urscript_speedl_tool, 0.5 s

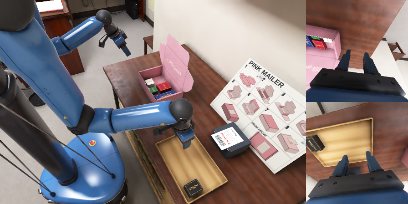R 137 654 367, 17 98 11, -45 -2 89, 54. L -131 606 896, 38 90 18, -42 0 91, 40. Base. Camera 764, 2 76 65, 100 -3 0

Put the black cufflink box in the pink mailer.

speedl(in_tool([0.075, -0.261, -0.010, 0.01, -0.07, -0.01]), a=5) # right
rq_move(109) # right
speedl(in_tool([0.000, 0.000, 0.000, 0.00, 0.00, 0.00]), a=5) # left
rq_move(147) # left
set_base([0.000, 0.000, 0.000])
